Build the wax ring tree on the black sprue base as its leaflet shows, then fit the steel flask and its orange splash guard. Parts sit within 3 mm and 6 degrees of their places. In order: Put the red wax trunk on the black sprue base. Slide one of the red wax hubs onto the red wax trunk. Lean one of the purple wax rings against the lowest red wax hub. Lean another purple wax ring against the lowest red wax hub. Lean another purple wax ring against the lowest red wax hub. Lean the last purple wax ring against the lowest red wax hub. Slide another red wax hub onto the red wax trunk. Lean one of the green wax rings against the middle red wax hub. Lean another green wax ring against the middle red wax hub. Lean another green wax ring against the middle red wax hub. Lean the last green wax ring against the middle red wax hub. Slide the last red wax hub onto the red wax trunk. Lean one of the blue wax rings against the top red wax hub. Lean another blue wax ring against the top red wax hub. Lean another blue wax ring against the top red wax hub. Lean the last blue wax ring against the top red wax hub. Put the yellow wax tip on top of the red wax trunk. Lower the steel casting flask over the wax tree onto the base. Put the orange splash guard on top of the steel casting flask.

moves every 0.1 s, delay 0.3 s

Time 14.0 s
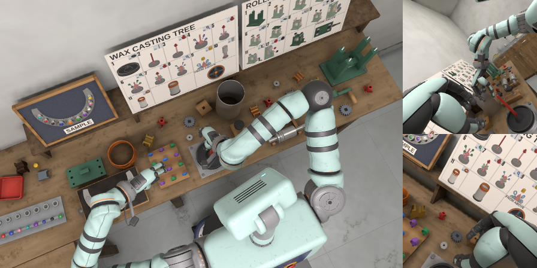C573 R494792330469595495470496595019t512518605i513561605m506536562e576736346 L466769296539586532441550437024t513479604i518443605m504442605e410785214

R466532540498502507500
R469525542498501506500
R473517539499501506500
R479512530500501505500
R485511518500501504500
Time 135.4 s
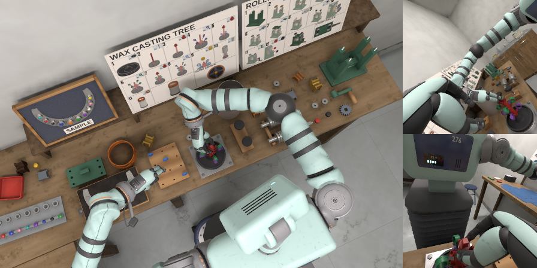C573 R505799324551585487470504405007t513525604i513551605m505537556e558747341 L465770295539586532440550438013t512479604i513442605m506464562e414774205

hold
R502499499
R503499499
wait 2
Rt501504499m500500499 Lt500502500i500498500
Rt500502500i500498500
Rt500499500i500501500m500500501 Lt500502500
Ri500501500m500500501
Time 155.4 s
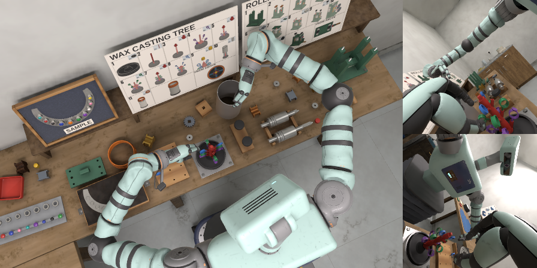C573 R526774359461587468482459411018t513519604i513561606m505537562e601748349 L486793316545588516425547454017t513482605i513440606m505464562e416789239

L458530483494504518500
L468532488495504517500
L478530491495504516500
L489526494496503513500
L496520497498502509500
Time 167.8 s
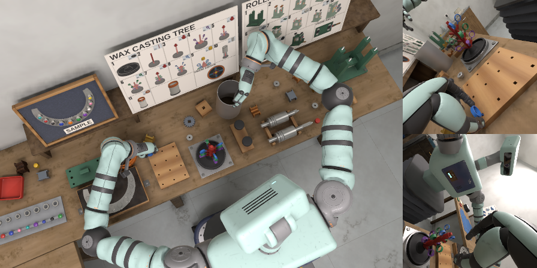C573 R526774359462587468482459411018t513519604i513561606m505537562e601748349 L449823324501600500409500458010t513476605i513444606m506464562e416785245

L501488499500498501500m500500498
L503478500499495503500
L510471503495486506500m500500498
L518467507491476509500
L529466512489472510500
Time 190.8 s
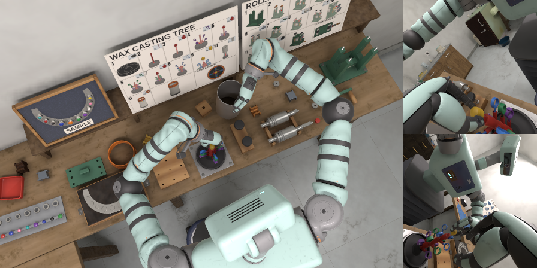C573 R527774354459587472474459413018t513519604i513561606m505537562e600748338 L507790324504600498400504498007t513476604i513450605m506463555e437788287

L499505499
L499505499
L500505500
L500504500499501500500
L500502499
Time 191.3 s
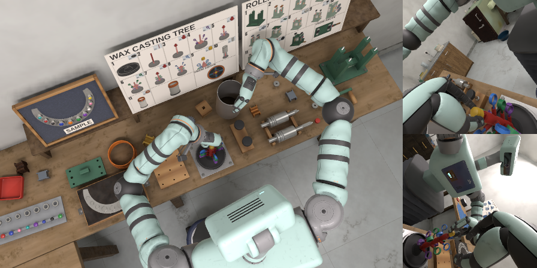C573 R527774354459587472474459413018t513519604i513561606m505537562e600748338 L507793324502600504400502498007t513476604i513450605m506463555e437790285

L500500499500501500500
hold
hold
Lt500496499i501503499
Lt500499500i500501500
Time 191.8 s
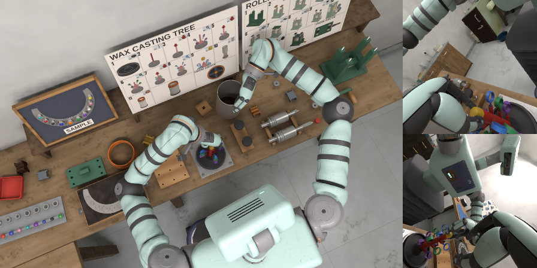C573 R527774354459587472474459413018t513519604i513561606m505537562e600748338 L507795324502600503400502499007t513476604i513450605m506463555e438791285

Lt500501500i500499500
Lt500502500i500499500
Lt500503500i500498500
Lt500503500i500497500
Lt500505500i500492500m500500502
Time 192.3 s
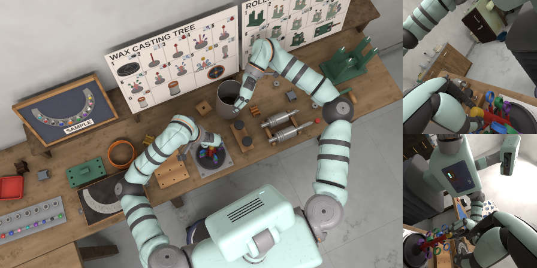C573 R527774354459587472474459413018t513519604i513561606m505537562e600748338 L507795324502600503400502499009t513477605i513448606m506463555e438791285

Lt500502500m500500504
Lt500501500
Lm499500504
L500494499m499500503e503499502
L500485498501499501500e501491505
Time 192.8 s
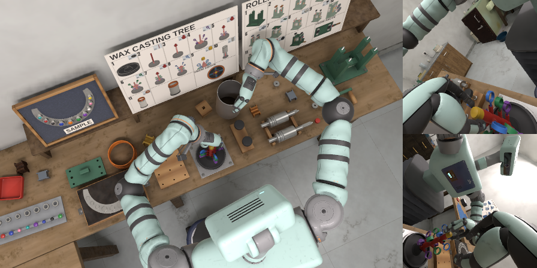C573 R527774354459587472474459413018t513519604i513561606m505537562e600748338 L507795324502600503400502499017t513481604i513440606m506463559e438791285

L503483498504498508500m500500502e501481510
L508490498508496517500
L514494497511494524500
L519494496512493526500
L522498494512494526500
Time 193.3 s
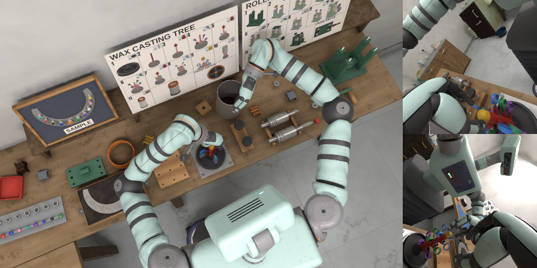C573 R526774354459587472474459413018t513519604i513561606m505537562e600748338 L508790324489599509401489496017t513481604i513439606m505464562e439783289

L524507491511494526500e536460520
L522520489510494526500e541472516
L518535489509494524500e541486511
L512540490508495521500e540495507
L507537491506495520500e537499505
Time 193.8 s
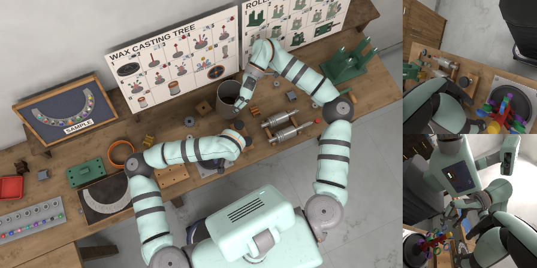C573 R527774354459587472474459413018t513519604i513561606m505537562e600748338 L518793322440577524420445477017t513481605i513439606m505464563e455760301

L500527493505496516500
L492514496503498509500
L490505497501500504500
L494501497500500501500
hold
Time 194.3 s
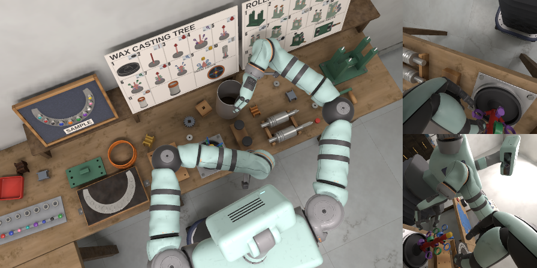C573 R527774354459587472474459413018t513519604i513561606m505537562e600748338 L520810319417549525445425464017t513481605i513439606m505464563e472757303

hold
hold
L499499499
L498499498
L497499497
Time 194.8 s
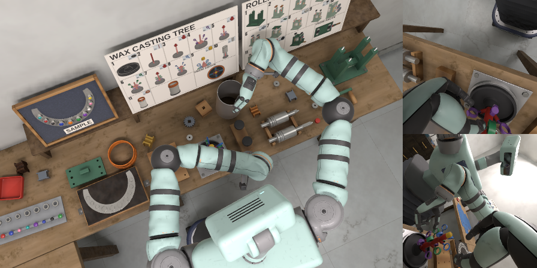C573 R527774354459587472474459413018t513519604i513561606m505537562e600748338 L518810318416549525446424464017t513481604i513439606m505464563e471757303

hold
hold
L499499498
hold
hold
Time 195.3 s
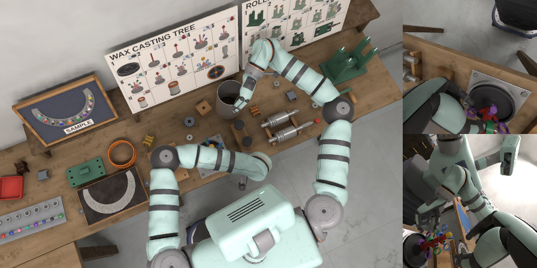C573 R527774354459587472474459413018t513519604i513561606m505537562e600748338 L518811318416549525445424464017t513481604i513439606m505464563e470757303

L499498499
hold
hold
hold
L499499498
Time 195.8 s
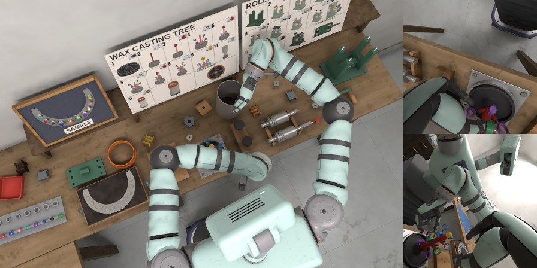C573 R527774354459587472474459413018t513519604i513561606m505537562e600748338 L517811318416549525445424465017t513481604i513439606m505464563e470757303

hold
L499498498
L499498498
hold
hold
hold
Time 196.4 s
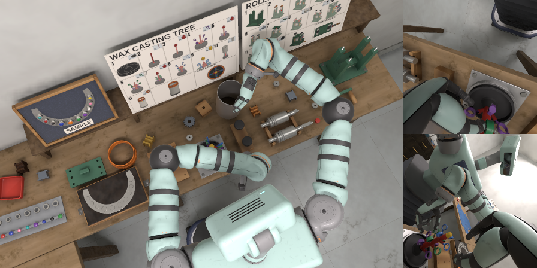C573 R527774354459587472474459413018t513519604i513561606m505537562e600748338 L517810318416549525445424465017t513481604i513439606m505464563e470757303

hold
hold
L501499499
L509499500501502500500
L517501501501506500500
L516511506500510500500
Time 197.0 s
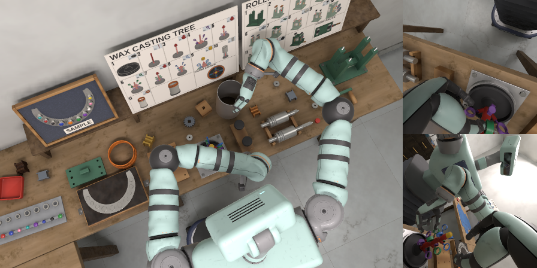C573 R527774354459587472474459413018t513519604i513561606m505537562e600748338 L517811318416549525445424465017t513481605i513439606m505464563e470757303

L510521511501512500500e499540496
L499518512501509499500e491537495
L491509511501505499500
L492503506
hold
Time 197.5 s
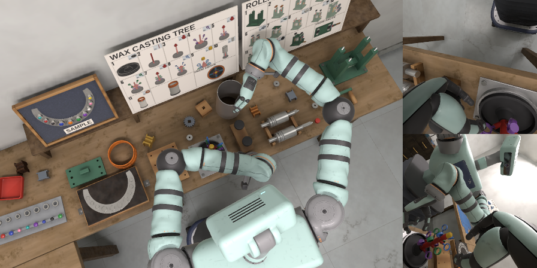C573 R527774354459587472474459413018t513519604i513561606m505537562e600748338 L523818323421548538441424473017t513481605i513439606m505464563e473769302

L500499499
hold
hold
L500498500
L500498501
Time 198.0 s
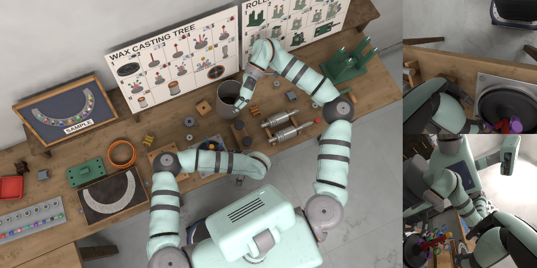C573 R527774354459587472474459413018t513519604i513561606m505537562e600748338 L522819325422548539440425473017t513481605i513439606m505464563e470772302

L500498501
L499499500
L499499500
hold
L499498499
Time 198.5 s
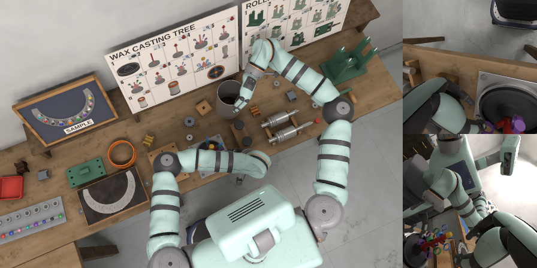C573 R527774354459587472474459413018t513519604i513561606m505537562e600748338 L522819326422548539440425473017t513481605i513439606m505464563e470772302

hold
hold
L499498500
hold
L499499500
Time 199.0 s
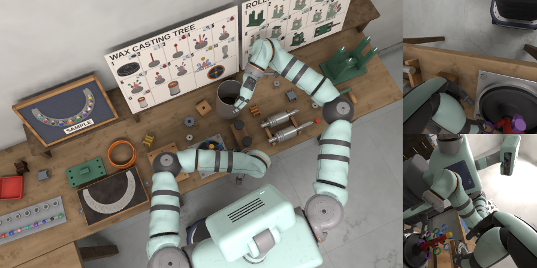C573 R527774354459587472474459413018t513519604i513561606m505537562e600748338 L522819326422549539440425473017t513481605i513439606m505464563e470772302

hold
hold
hold
hold
hold
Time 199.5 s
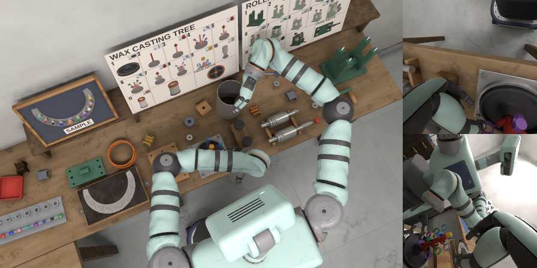C573 R527774354459587472474459413018t513519604i513561606m505537562e600748338 L521819327422549539440425473017t513481605i513439606m505464563e470772302

L500497497499500500500
L504492492497497497500
L507485486495494493500
L502469484493491490500
L493452486491488487500e480469502
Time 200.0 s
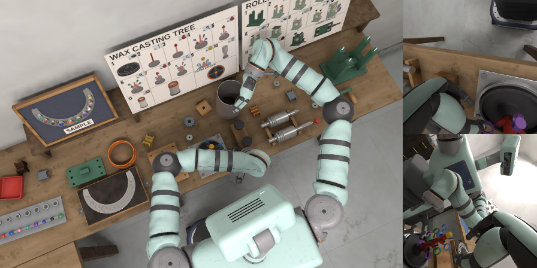C573 R527774354459587472474459413018t513519604i513561606m505537562e600748338 L522818325422551537439425474017t513481605i513439606m505464563e470771302

L485442491490487486500e471465499
L479439496491488487500e468462496
L475439502492488487500e466465492
L471440510492488487500e466471489
L466446519492488487500e466480487
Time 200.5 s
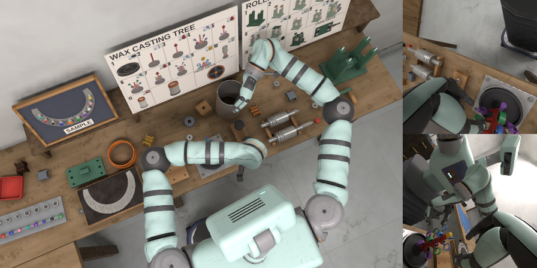C573 R527774354459587472474459413018t513519604i513561606m505537562e600748338 L517791319433574511427438471017t513481605i513439606m505464563e459753302

L462454528493488486500e469489487
L458466537493487485500e474501489
L455480542493486484500e480511492
L455502540494485481500e480527493
L459524533495483478500e479543492
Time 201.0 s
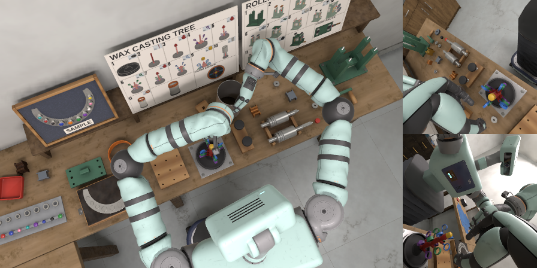C573 R527774354459587472474459413018t513519604i513561606m505537562e600748338 L501769331454588488420453462017t513481605i513439606m505464563e443744295

L473544513495482477500e475557486
L490555493496482478500e473566477
L506554481498484479500e479567472
L518547477499486481500e490563472
L524538483499488484500
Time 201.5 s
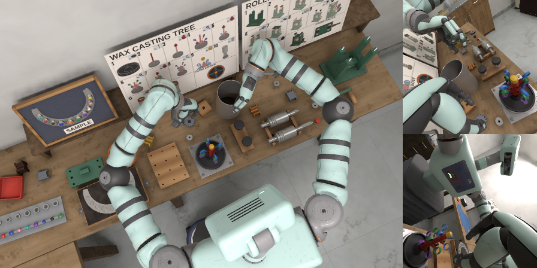C573 R526774354459587472474459413018t513519604i513561606m505537562e600748338 L486788341503595470423483438017t513481605i513439606m505464563e430768288

L526530490499490487500
L523521496499494492500
L517514499500498496500
L509506500500499498500
L503501499
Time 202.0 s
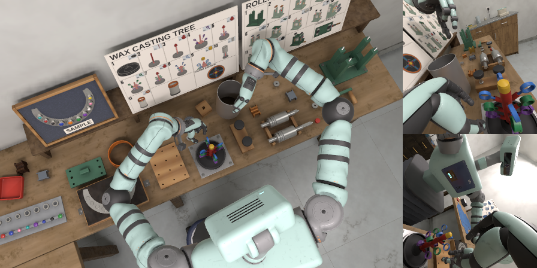C573 R526774354459587472474459413018t513519604i513561606m505537562e600748338 L499804335530591472433499426017t513481605i513439606m505464563e429793277

hold
hold
L501498500
L502499502
L503499502
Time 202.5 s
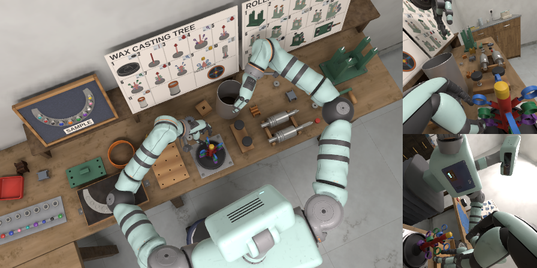C573 R526774354459587472474459413018t513519604i513561606m505537562e600748338 L501806335532590472434500425017t513481605i513439606m505464563e431795277

hold
L502498499
hold
hold
hold
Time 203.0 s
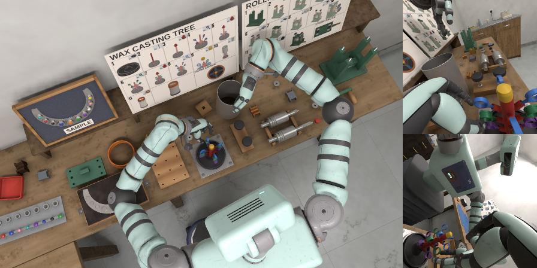C573 R526774354459587472474459413018t513519604i513561606m505537562e600748338 L502806336532590472434500425017t513481605i513439606m505464563e432795278

hold
hold
hold
L501499500
L502499500
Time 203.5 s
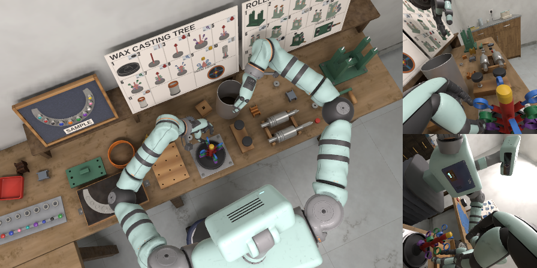C573 R526774354459587472474459413018t513519604i513561606m505537562e600748338 L503806336532590472434500425017t513481605i513439606m505464563e432795278

hold
hold
L500498499
hold
hold
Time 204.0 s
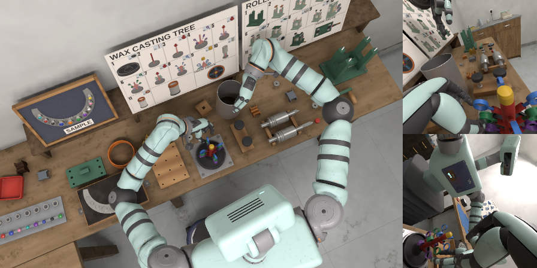C573 R527774354459587472474459413018t513519604i513561606m505537562e600748338 L503806337532590472434500425017t513481605i513439606m505464563e432795278

hold
hold
hold
hold
hold
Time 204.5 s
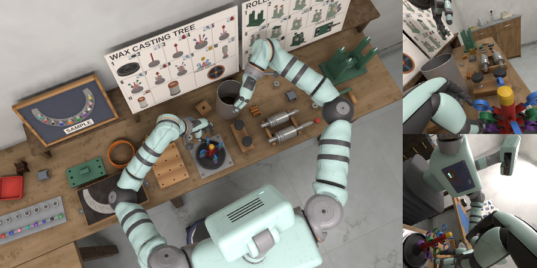C573 R526774354459587472474459413018t513519604i513561606m505537562e600748338 L503806337532590472434500425017t513481605i513439606m505464563e432795278

hold
hold
R499499497501500500500 L499498499501500500500
R496504489506501499500 L492493501504501500500
R492509480512502497500 L482487504508503499500
R488512467517504496500 L472483508514505498500
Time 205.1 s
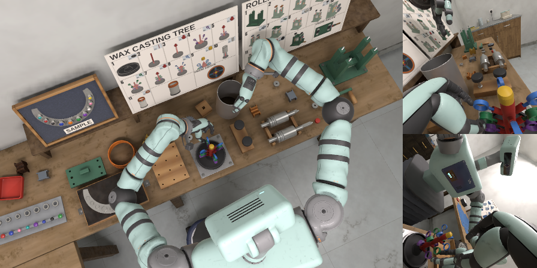C573 R526774354459587472474459413018t513519604i513561606m505537562e600748338 L503806337532591472434500425017t513481605i513439606m505464563e432795278

R485514455520505496500 L466481508518506497500
R484512446523505496500 L467480485518506496500e484512474
R483509441525505495500 L470478458515505496500e476514460
R480508438526505495500 L471477446512504497500e472509454
R477508439527505495500 L471476446510504497500e474504453
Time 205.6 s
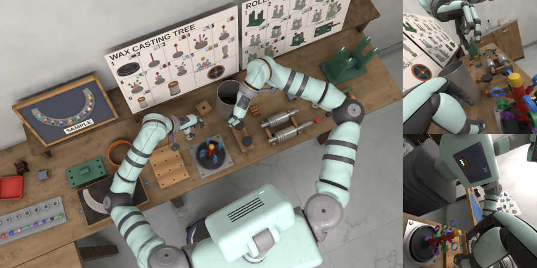C573 R521781339464593501466487407018t513518605i513561606m505537562e610744335 L490799340534594491429519433017t513481605i513439606m505464563e425797270

R475517448528505495500 L467475454510504496500e478500456
R473528459529505495500 L464475463510504496500e482498460
R473538474528505496500e419485497 L465477473508505496500e488498469
R476543487527505497500 L469479482507504496500
R481540498525505497500 L477484487506503497500
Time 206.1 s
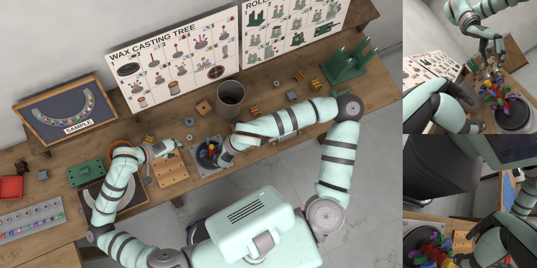C573 R509790310476583551459538417018t513518605i513561606m505537562e588728334 L473786315540591511426539445017t513481605i513439606m505464563e412800245

R486532506523504497500 L485489490505503498500
R491519512516502498500 L493493494503502498500
R495509514509501499500
R499503509
R501500503
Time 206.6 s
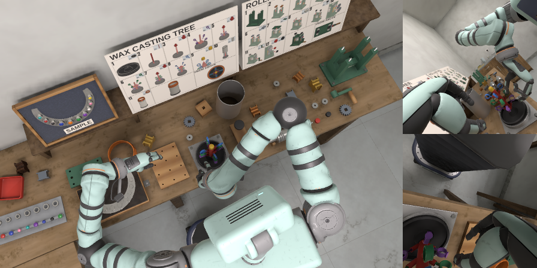C573 R497809310487551585457574448018t513518605i513561606m505537562e554729328 L459777307546586521426550455017t513481605i513439606m505464563e410799236

hold
hold
hold
L501498499
R502498500
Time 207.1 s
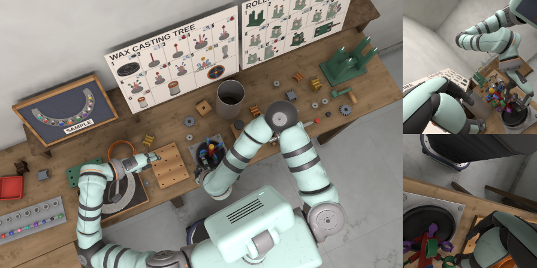C573 R497811312487549586457576451018t513518605i513561606m505537562e553729328 L459777307547586520426550455017t513481605i513439606m505464563e410799236

R502498501e499497498
Re499498498
hold
hold
hold
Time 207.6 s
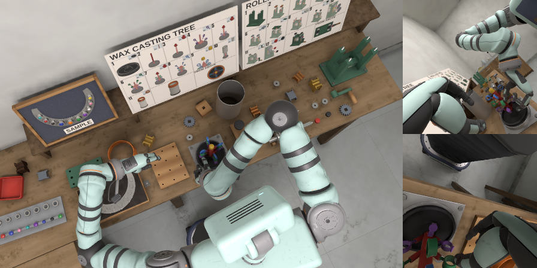C573 R497810313487549586457576451018t513518605i513561606m505537562e553728327 L459777307546586520426550455017t513481605i513439606m505464563e410799236

R501499500
R501500501
hold
hold
hold
hold
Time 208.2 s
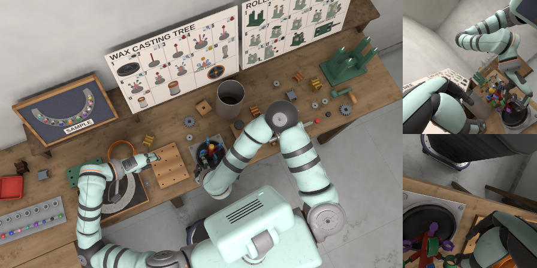C573 R497811313487549586457576451018t513518605i513561606m505537562e554729328 L459777307547586520426550455017t513481605i513439606m505464563e410799236

hold
hold
hold
R501498500
R500498501
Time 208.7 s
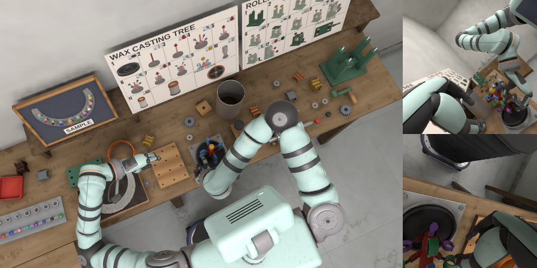C573 R497811313487549586457576451018t513518605i513561606m505537562e554729328 L459777307547586520426550455017t513481605i513439606m505464563e410799236

hold
R501499500
hold
hold
hold
hold
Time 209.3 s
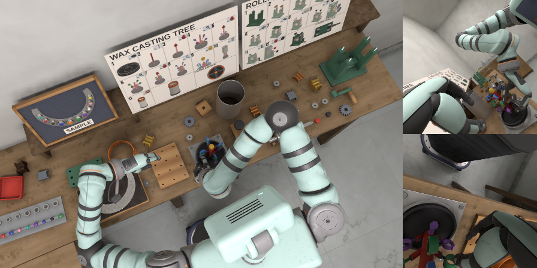C573 R496811314487549586457576451018t513518605i513561606m505537562e554729328 L459777307547586520426550455017t513481605i513439606m505464563e410799236

hold
hold
Lt500503501i500496501m500500504
Lt500512501i501487501m499496518
Lt500521500i502481500m498477535
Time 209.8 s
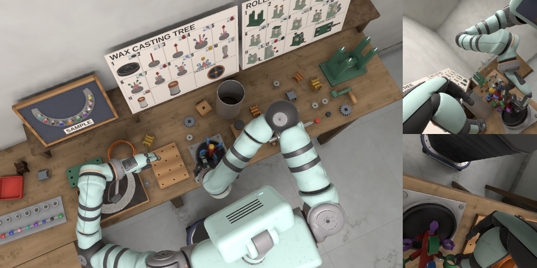C573 R496811314487549586457576451018t513518605i513561606m505537562e554729328 L459777307547586520426550455017t513481605i513439606m505464563e410799236

Lt500524498i502478498m499456536
Lt500518497i503486498m499457522
Lt500510498i503491498m500471508
Lm500484500
hold
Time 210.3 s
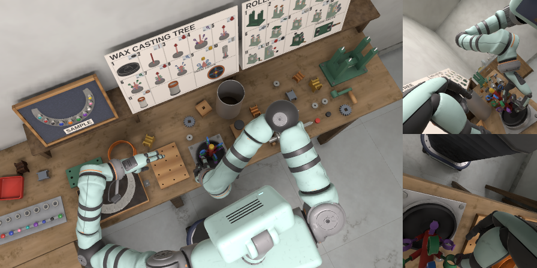C573 R496811314487549586457576451018t513518605i513561606m505537562e554729328 L459777307547586520426550455066t513504605i515416606m504434603e410799236

Lm500496499
hold
hold
hold
R502498498
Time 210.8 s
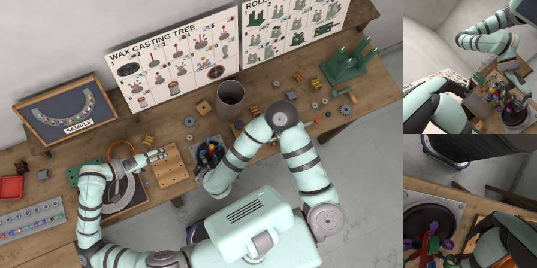C573 R496811314487549586457576451018t513518605i513561606m505537562e554729328 L459777307547586520426550455080t513511603i518410604m503411605e410799236

R504493493498502501500
R506486488495504501500
R508472494493506501500
R509459504490508501500
R512451514489508502500e544480504
R514448522489508502500
R518455531488510503500
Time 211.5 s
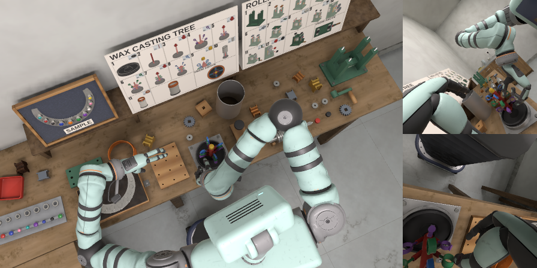C573 R499802311493556583452571448018t513518605i513561606m505537562e562724329 L459777306547586520426550455080t513511603i518411604m503411605e410799236

R521469539487511504500
R521491543487511505500
R520510542488510505500
R518517536490509504500
R516514529492508504500
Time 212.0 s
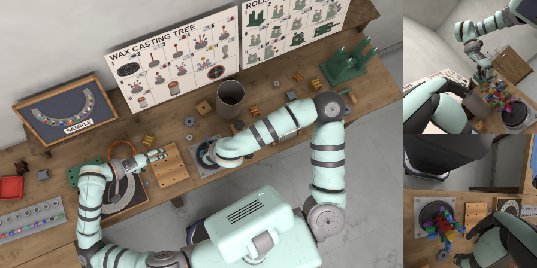C573 R508782326502574568439554442018t513518605i513561606m505537562e590722332 L459777306547586520426550455080t513511603i518411604m503411605e410799236

R513506522493506504500
R510499516495505503500
R506497508
hold
R500498499500500500500
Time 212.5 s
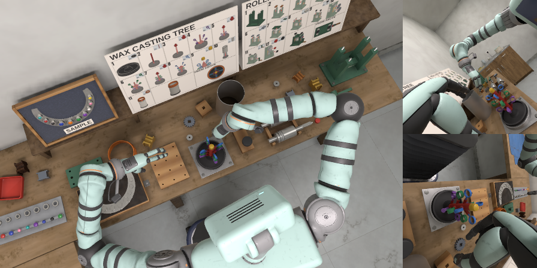C573 R516789343504585553427539444018t513518605i513561606m505537562e602732334 L459777307546586520426550455080t513511603i518411604m503411605e410799236

hold
R501499499
hold
Rt500497501i500504501m500500504
Rt500488501i500513501m499501516
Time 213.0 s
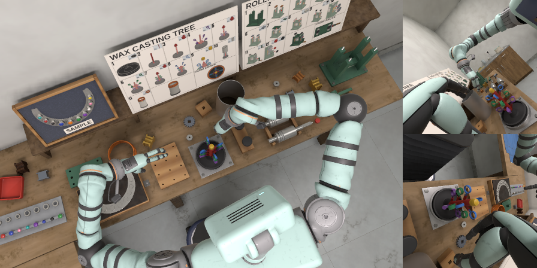C573 R517788344505585552426538445018t513518605i513561606m505537562e602732334 L459777307546586520426550455080t513511603i518411604m503411605e410799236

Rt500479500i502521500m498519535
Rt500476499i502521498m499546538
Rt500482498i504515498m499545525
Ri504508498m500533507
Rt500496499m500516500
Rm500508499
